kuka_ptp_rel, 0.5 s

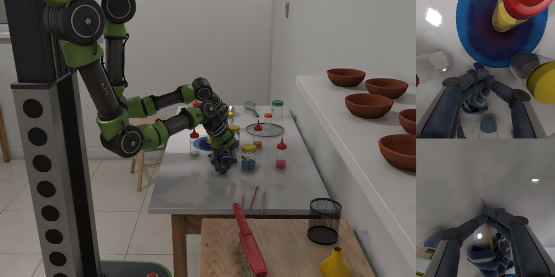R joints -48 11 85 -30 -69 -130, 453 120 16, 0 0 -100, -100 -3 0, 0, tips 0 -6 144, 12 6 146, -12 8 146. L joints 13 -14 119 -13 -67 -161, 423 324 55, 0 0 -100, 85 52 0, 0, tips 0 2 141, 12 -3 143, -12 -7 145. Torso joints 618. Base. Camera 507 -1347 728, -7 93 -37, 100 7 -1

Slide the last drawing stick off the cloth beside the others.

R: SET_thumb({thumb_x 0.0, thumb_y -1.1, thumb_z 0.0})
R: SET_index({index_x 0.0, index_y -0.4, index_z -1.2})
L: PTP_REL {A1 0.19, A2 0.01, A3 0.08, A4 0.13, A5 -0.05, A6 -0.22}
